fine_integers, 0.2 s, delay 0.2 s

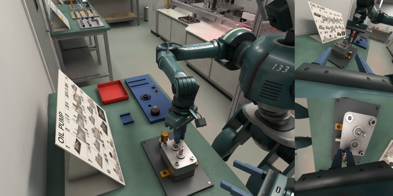R 440 14 104, 1 1 -100, 93 37 1, 14. L 395 220 138, 45 -88 -13, -89 -45 -1, 75. Base. Camera 725 447 631, -29 -76 -57, -93 37 -2
44040,1421,10365,17689,25952,170,1394,39485,21950,13788,16666,-10276,14608,7496,0,0,0

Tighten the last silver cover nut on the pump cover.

44031,1423,10368,17801,25875,170,2890,39463,21960,13770,16669,-10267,14614,7496,11,7,2
